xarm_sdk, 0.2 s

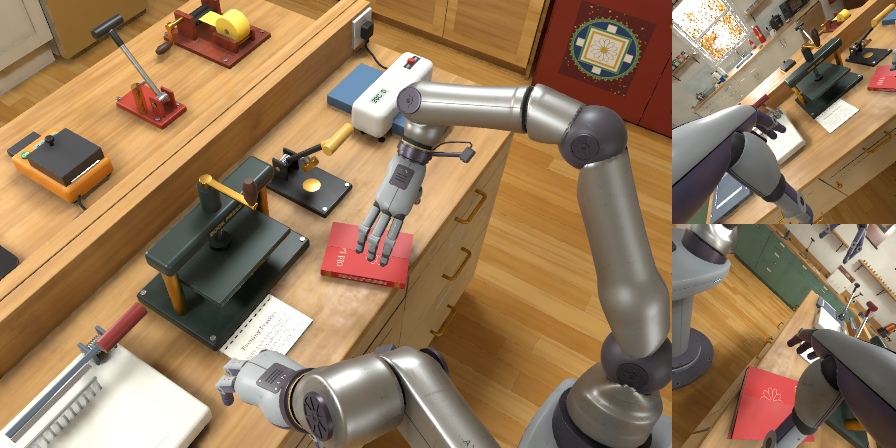R 477 -296 106, 5 1 -100, 7 100 1, 106, tips 17 -32 124, 31 134 124, 5 135 125, -20 135 121. L 449 176 290, 0 0 -100, -97 23 0, 106, tips 17 12 136, 28 -115 137, 5 -116 138, -18 -116 134. Camera 238 449 1070, 28 -57 -77, -90 -44 0
right.set_servo_cartesian([477.3, -296.4, 106.4, 179.4, 2.7, 175.9])
right.set_gripper_position(850)
right.move_thumb(16.6, -32.0, 124.2)
right.move_index(30.6, 133.8, 124.4)
right.move_middle(5.5, 135.0, 125.3)
right.move_ring(-19.6, 134.6, 120.9)
left.set_servo_cartesian([448.6, 176.3, 290.1, -180.0, 0.0, -103.4])
left.set_gripper_position(850)
left.move_thumb(16.6, 12.1, 135.8)
left.move_index(28.4, -114.9, 137.3)
left.move_middle(5.5, -115.6, 137.8)
left.move_ring(-17.6, -116.0, 133.8)

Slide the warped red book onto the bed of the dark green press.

right.set_servo_cartesian([478.3, -297.8, 88.4, 179.9, 3.0, 185.4])
right.move_thumb(16.6, -32.2, 124.0)
right.move_index(30.5, 133.9, 124.6)
right.move_middle(5.5, 134.6, 125.7)
right.move_ring(-19.1, 134.5, 121.0)
left.set_servo_cartesian([448.7, 176.3, 290.0, -180.0, 0.0, -103.4])
